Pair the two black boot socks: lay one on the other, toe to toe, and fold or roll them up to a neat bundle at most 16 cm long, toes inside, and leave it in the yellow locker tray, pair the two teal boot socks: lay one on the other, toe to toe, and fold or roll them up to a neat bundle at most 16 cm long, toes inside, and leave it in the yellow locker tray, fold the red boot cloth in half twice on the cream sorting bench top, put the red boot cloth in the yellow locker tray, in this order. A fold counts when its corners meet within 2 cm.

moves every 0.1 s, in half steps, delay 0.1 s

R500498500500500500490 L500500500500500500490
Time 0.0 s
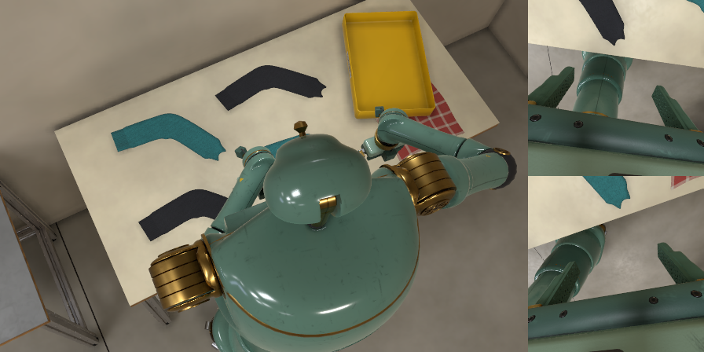C567 R598893432498600500592502539110e644804389 L511889400499600500592501539110e478834336

R483476507499500502500 L480478504501500496500
R455442517498500508482 L450442512502500492489
R436418524494500511500 L428420517505500491500
R431410526494500511491 L420416521505500491490
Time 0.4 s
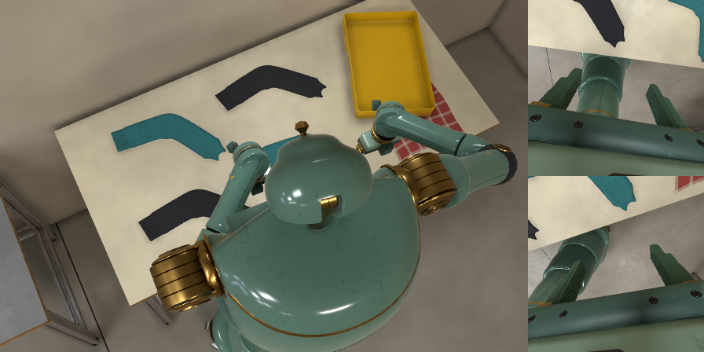C567 R592885434494600499592505539091e644803391 L504881402503600502592497539091e476834335

R432412529494500511500 L420416521504500489500e484498510
R434414530494500511490 L423416520504500489490e490494520
R434414530494500511500 L423416520503500490500e490492526
R432410529494500511490 L423416520503500490491e449484536
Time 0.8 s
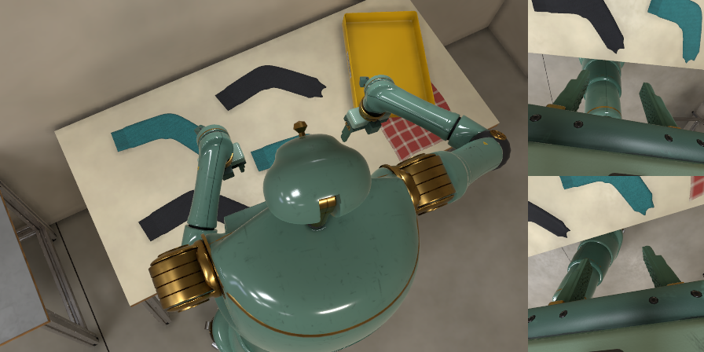C567 R578866441487599496591514539072e641801399 L488863406511599505591488539071e473834336

R432410529494500511500 L422418522505500491500e380470540
R432410529494500511491 L420416521505500491490e339448537
R430410528494500511500 L419416518504500489500e340430529
R432410529496500511490 L421416519502500488490e359420523
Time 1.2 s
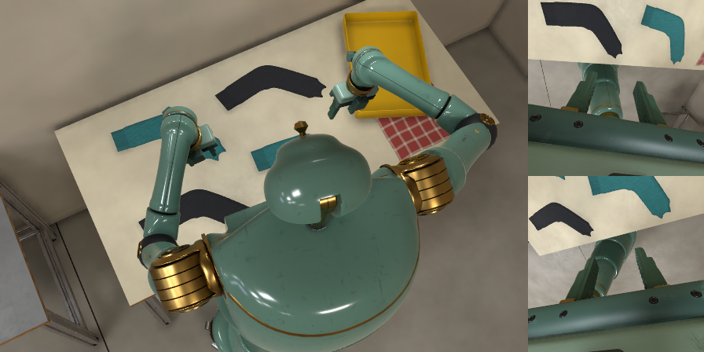C567 R564847447479597492590522538053e634799409 L472846411517598509590480538052e452828343

R435412528496500511500 L425416518502500488500e380416515
R435412528494500511490 L427416519504500487491e395412507
R433412527494500511500 L424416520504500487500e415418503
R433412527496500511500 L421414519504500489500e439428506
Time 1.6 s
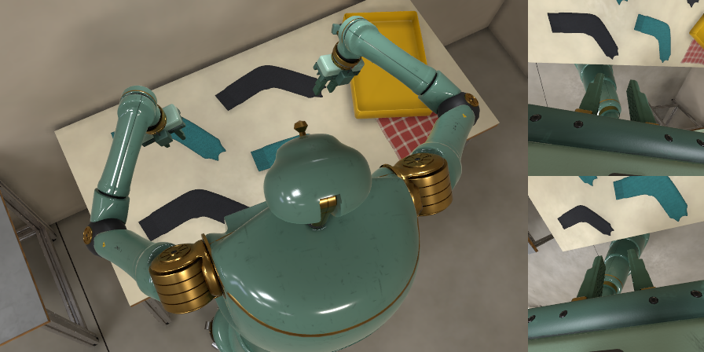C567 R549828453471595489588531537033e623795420 L456828415526596511588472537033e426811347

R450434520497500510500 L441436513505500491500
R478468510 L475470507
R497494501499500502500 L498492499
hold
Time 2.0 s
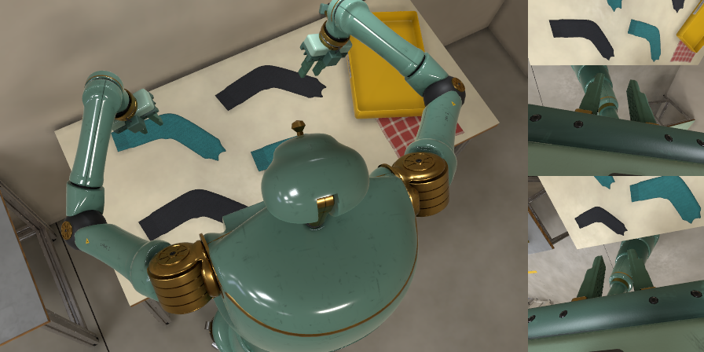C567 R541817457467594487586535536033e615789427 L446818418531594514587466537033e418800348

hold
hold
hold
L498502499
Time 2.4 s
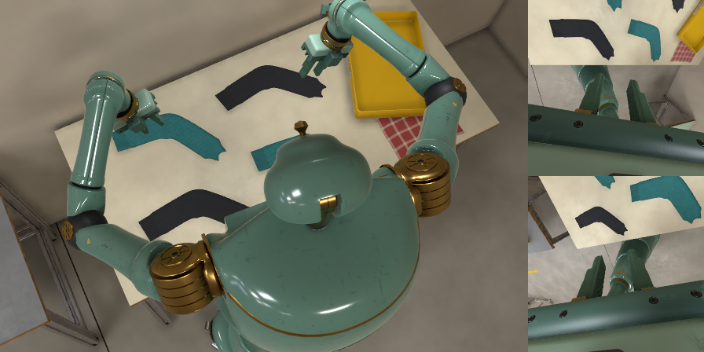C567 R541818457467593487586536537033e615790427 L446818418531594514587466537033e418800348

R501498498
hold
hold
hold
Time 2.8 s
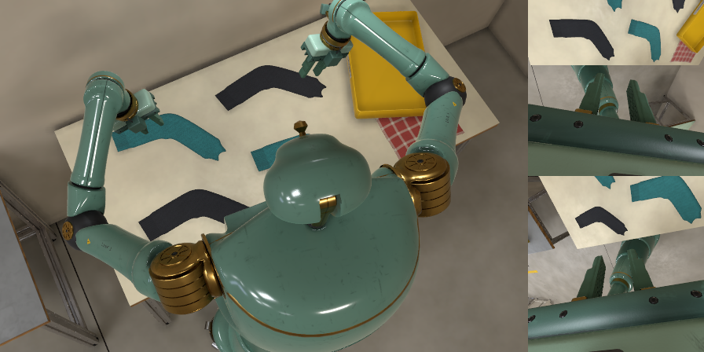C567 R541818457467593487586536537033e615790427 L446818418531594514587466537033e418800348

L498500499
R500504500 L498504499e492494500
R500510500e505500504 L501508498e483490495
R500516500e509498505 L501516498e479492493
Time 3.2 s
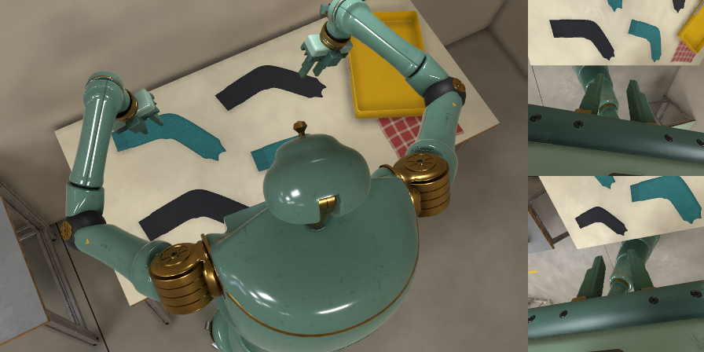C567 R541818457467593487586536537033e615790427 L446819418531594513587467537033e417800347

R500520500e509504505 L500522500500500500500e481498494
R500528500e507514504 L500528500e483508495
R500536500e507522504 L501534498e483514495
R500542500e508530502 L501542498e485522495
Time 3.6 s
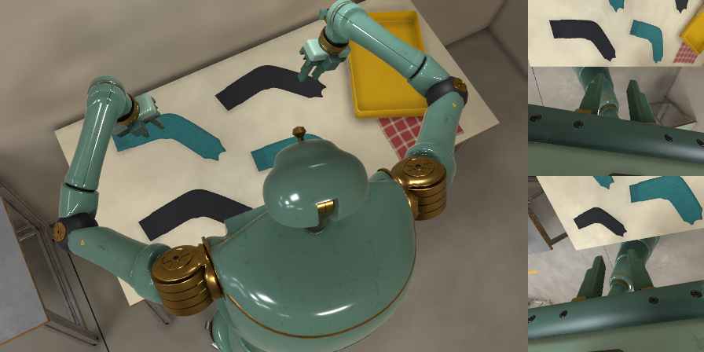C567 R541824457467593487586536537033e616791428 L446824418530594513587467537033e413800346

R501546498e506534502 L500546500e487526494
R501552498e506536500 L501552498e491530495
R500550500e504538499 L501550498e492532493
R502544501e504536501 L500544500e492532498
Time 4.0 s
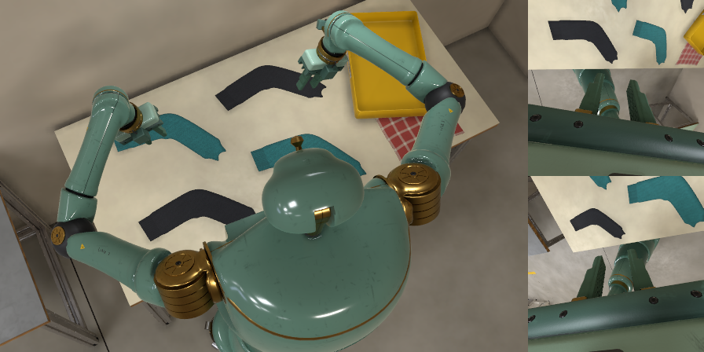C567 R541834457467593487586536537033e618798428 L446835418530594513587467537033e411805345

R503542499e504536501 L500542500e494532498
R501542498e504536501 L501542498e494532498
R501542498e502538501 L501542498e494532498
R501540498e501536503 L501540498e494532498
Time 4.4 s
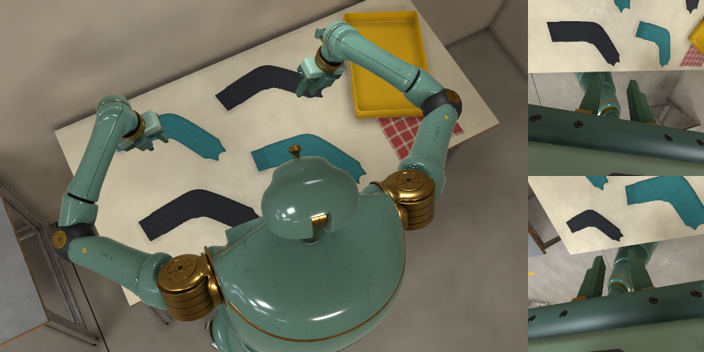C567 R541844457467593487586536536033e618806429 L446844418530594513587467537033e409812344

R500540500e501536503 L500540500e496534501
R500542500e501538503 L500542500e496536501
R500546500e502540501 L500546500e496536499
R501540498e502536501 L501540498e496534499
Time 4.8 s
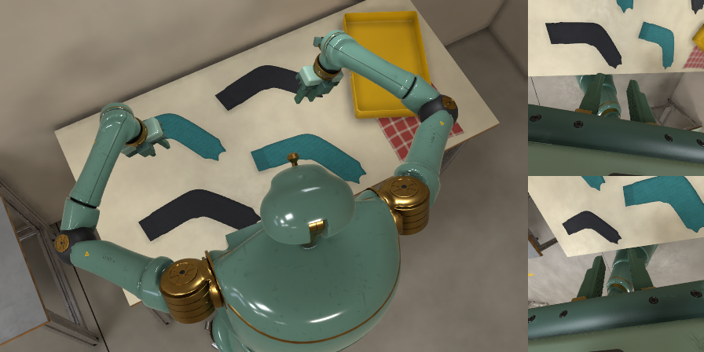C567 R541853457467593487586536537033e619814429 L446854418531594513587467537033e408820344

R501536498e501534503 L501536498e496532501
R501536498e501536503 L501538498e496534501
R500540500e501538503 L501538498e496534501
R500544500e501538503 L500542500e496536501
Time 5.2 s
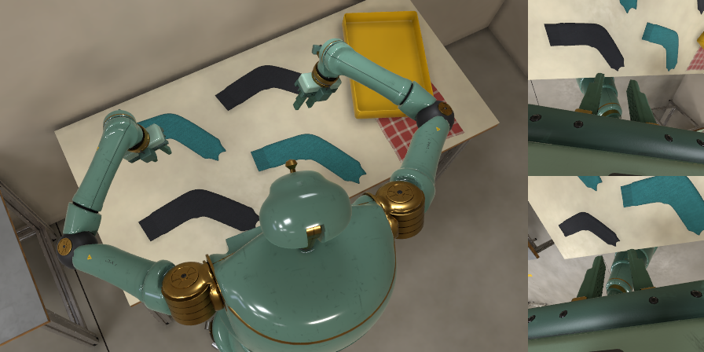C567 R541861457467593487586536537033e619822429 L446862418531594513587467537033e407827344

R500544500e501540503 L500544500e496538501
R501540498e501540503 L500542500e496538501
R501542498e501540503 L501542498e496536501
R500542500e501538503 L501542498e496536501
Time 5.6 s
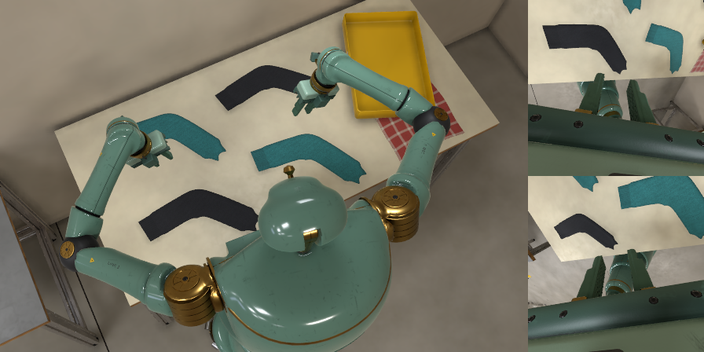C567 R541870457467593487586536537033e620830430 L446871418531594513587467537033e406835344

R500542500e501538503 L500540500e496536501
R500540500e501538503 L500540500e496536501
R501538498e501536503 L501540498e496536501
R501538498e503536503 L501538498e496534501
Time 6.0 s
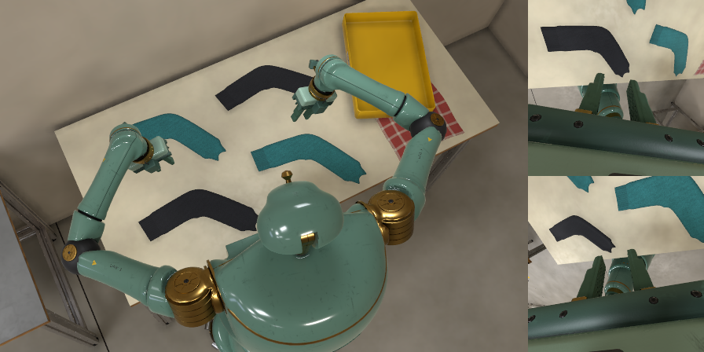C567 R541880457467593487586536537033e620838430 L446880418531594513587467537033e405842344

R501538498e501536504 L500538500e495534503
R500542500e501538504 L500540500e495536503
R500540500e501538504 L500540500e495536503
R500540500e503538505 L501540498e495536503
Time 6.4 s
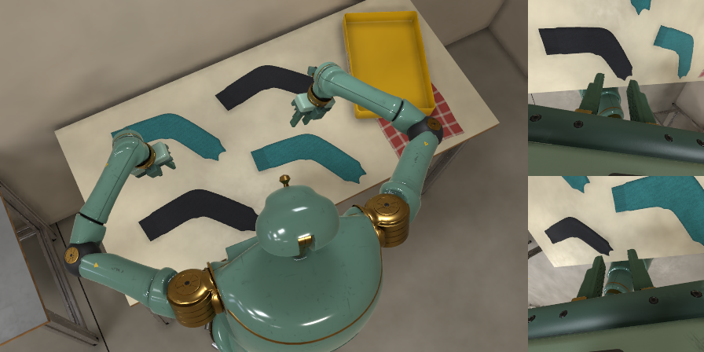C567 R541888457467593487586536537033e620846431 L446889418531594513587467537033e404850344

R501540498e503540505 L501540498e493538502
R501544498e503542505 L501544498e493540502
R500544500e503542505 L500546500498500499500e495540503
R500542500e503540505 L500542500e495538503
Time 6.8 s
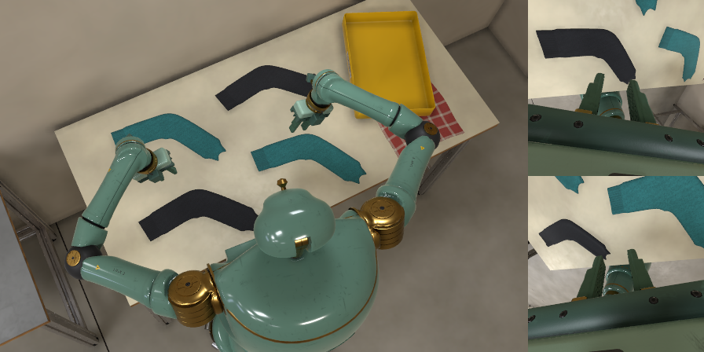C567 R541897457467593487586536537033e621855432 L446898418531594513587467537033e403858344

R500538500e503538505 L500538500e493536502
R503540499e503538505 L501540498e492536500
R503542499e503538505 L499542497e492536500
R500542500e502538507 L500540500e493536502
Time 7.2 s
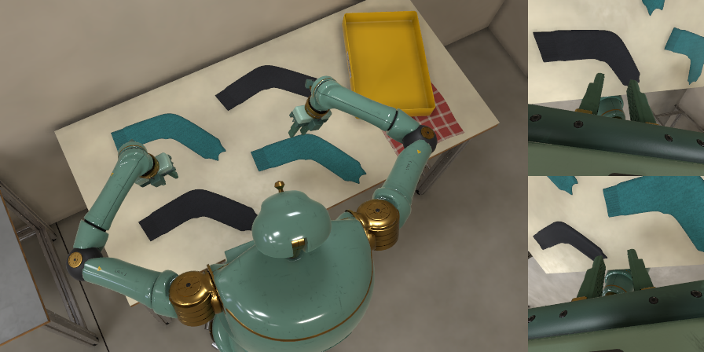C567 R541906457467593487586536536033e622863433 L446907418531594513587467537033e402866345

R498540499e502538507 L500538500e493536502
R501536498e502536507 L500536500e491534501
R501530498e504534508 L501532498e491532501
R501522498e502528507 L501524498e491526501
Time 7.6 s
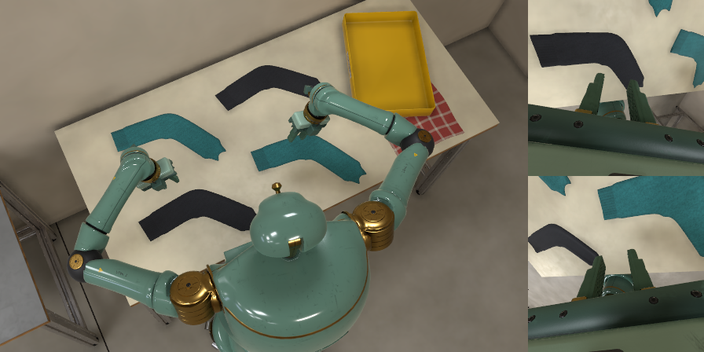C567 R541914457467593487586536537033e622871434 L446915418531594513587467537033e400874345

R500516500e503518505 L501516498e494516500
R501510498 L500508500e496506501
L503504499502500501500e498500499
hold
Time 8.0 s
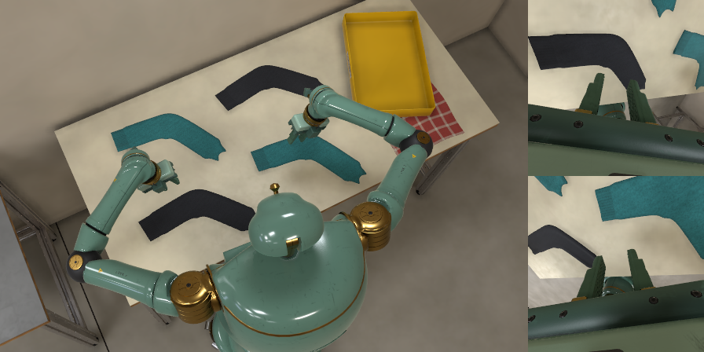C567 R541917457467593487586536537033e623875435 L446918418531594513587467537033e398877346

R500500500
hold
hold
R501502498
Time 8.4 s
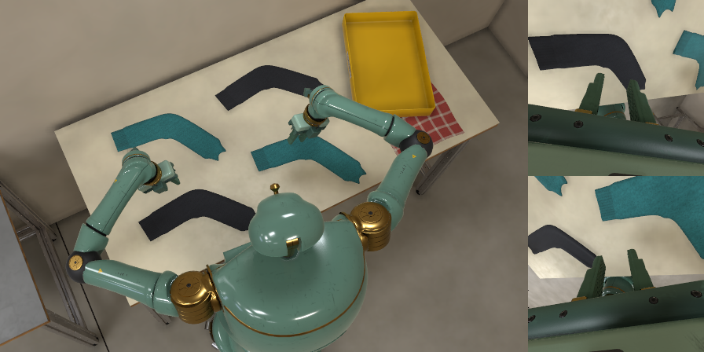C567 R541917457467593487586536537033e623875435 L446918418530594514587467537033e398877346

R501512498e501504503 L500510500e497502501
R500528500e503516505 L500528500498500499500e492512504
R499544502e502532507 L498546499e491526503
R499554502498500499500e502540507 L499554502e491536501
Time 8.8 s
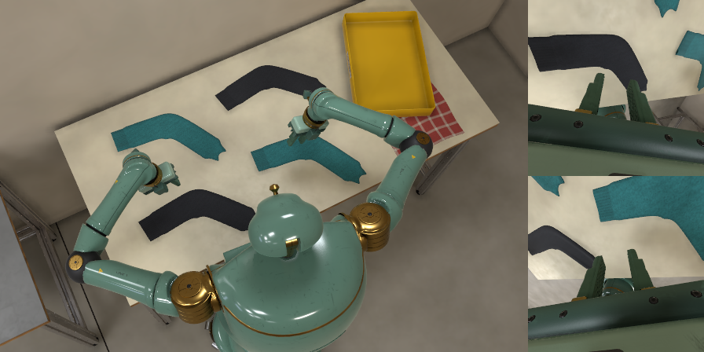C567 R541922457467593487586536537033e623877436 L446922417531594513587467537033e398878346

R500548500e502538507 L500548500e493536502
R501538498e504534508 L501538498e491532503
R501536498e504538508 L501538498e491534503
R501536498e504538508 L500536500e491534503
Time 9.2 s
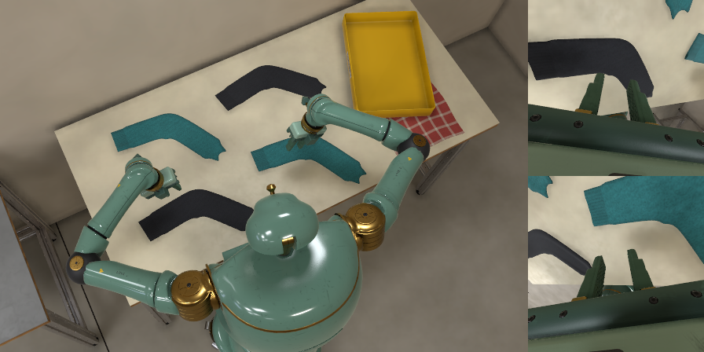C567 R541932457467593486586536536033e624885437 L446932418531594513587467537033e396885347

R502526501502500501500e506532508 L500524500e491530503
R503510499 Le493514502
L501500498502500501500
hold
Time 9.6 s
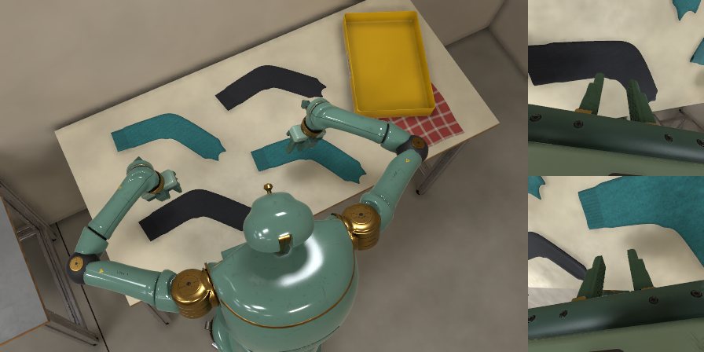C567 R541936457467593487586536537033e625891439 L446936418531594513587467537033e394891347

hold
hold
B501499500
L501500498 B503495498
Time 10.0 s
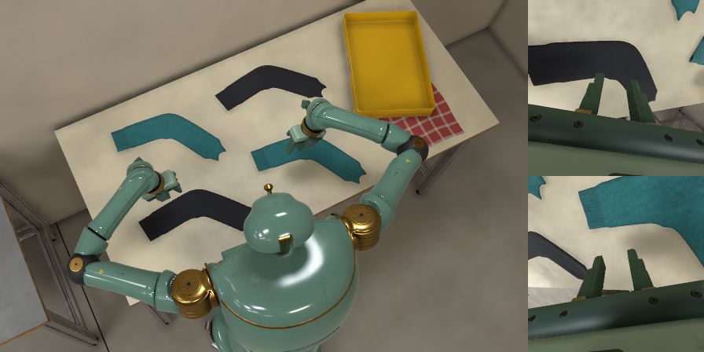C567 R541936457467593487586536537033e625891438 L446937418530594514587467537033e394891347

B508487495
B513478492
B517470490
B521464488
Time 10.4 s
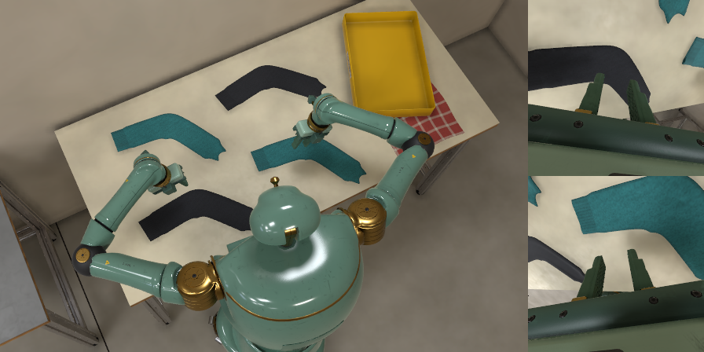C567 R547936463467593488587536535033e630891442 L452937425531594513587466535033e398891354

B523461486
B523461486
B521463487
B519467488
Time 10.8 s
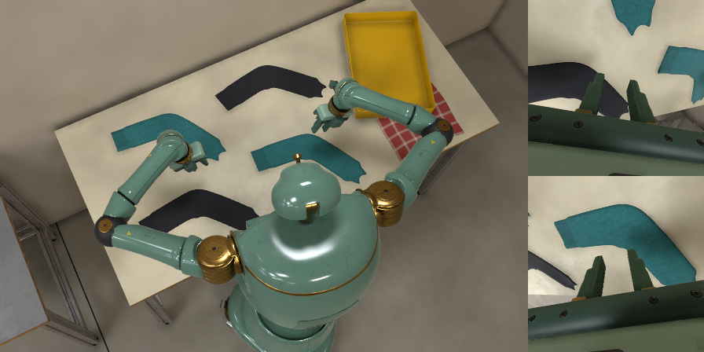C567 R564936478466593489588536532033e645891453 L467937444531594512589467532033e410891373

B516473490
R499498497 B511481493
B506490497
hold
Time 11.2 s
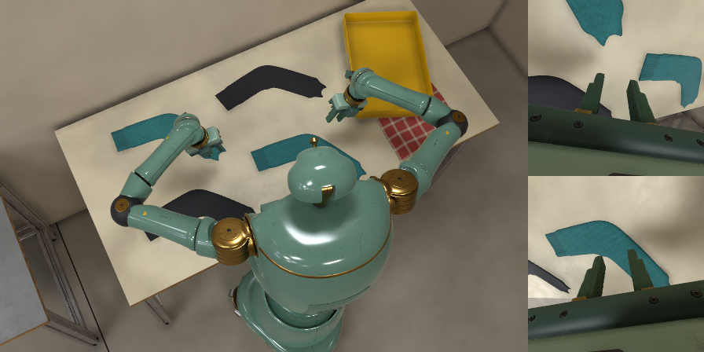C567 R575936486465593490589536529033e656891460 L477937455531594511590467530033e419891388

hold
hold
hold
hold
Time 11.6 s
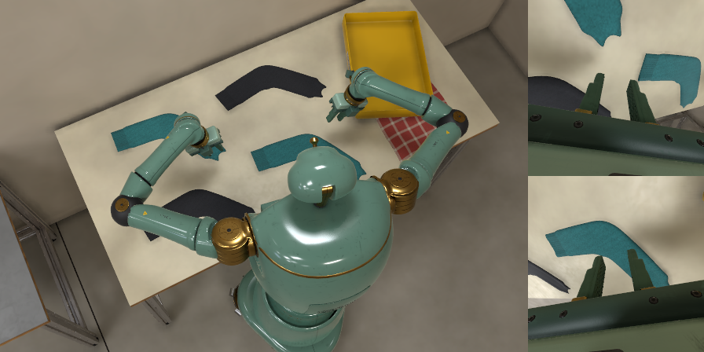C567 R575936486466593490589536529033e657891461 L477937455531594511589467530033e420891388

hold
R493506529504512495500 L504506541508494509500
R487512561508524488500 L510512583515488519500
R484518579509528486500 L511516604517484524500
